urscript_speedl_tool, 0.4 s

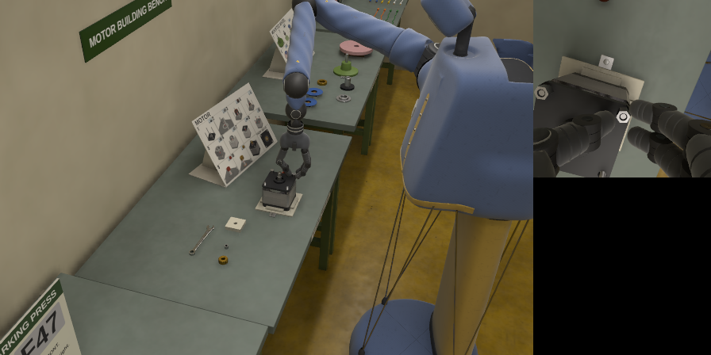R 101 1188 1785, 0 100 0, 100 0 -9, 13, tips 0 -19 176, 15 17 178, -15 17 178. Base. Camera 1319, 0 56 83, 100 0 0

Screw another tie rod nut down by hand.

speedl(in_tool([0.000, 0.008, 0.000, -0.02, 0.00, -1.83]), a=5)
rq_move(233)
set_thumb([0.000, 0.000, 0.000])
set_index([0.000, 0.000, 0.000])
set_middle([0.000, 0.000, 0.000])
set_base([0.000, 0.000, 0.000])
